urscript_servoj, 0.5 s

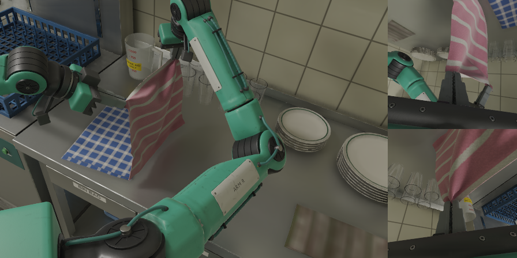R joints 68 58 -31 93 66 -105 19, 650 -483 305, 45 0 -89, 0 100 0, 2. L joints 95 1 -80 96 83 -46 15, 476 -299 305, 9 -81 -58, 100 10 1, 3. Torso joints 616. Camera -153 -229 831, 66 -28 -69, -31 -95 9
servoj([1.1875, 1.0047, -0.5359, 1.6281, 1.1505, -1.8348, 0.3336]) # right
rq_move(250) # right
servoj([1.6613, 0.0180, -1.3996, 1.6676, 1.4466, -0.7992, 0.2649]) # left
rq_move(249) # left
set_torso([0.616])

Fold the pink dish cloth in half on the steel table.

servoj([1.1924, 1.0005, -0.5377, 1.6267, 1.1486, -1.8382, 0.3359]) # right
rq_move(246) # right
servoj([1.6613, 0.0227, -1.3975, 1.6717, 1.4490, -0.8010, 0.2631]) # left
rq_move(245) # left
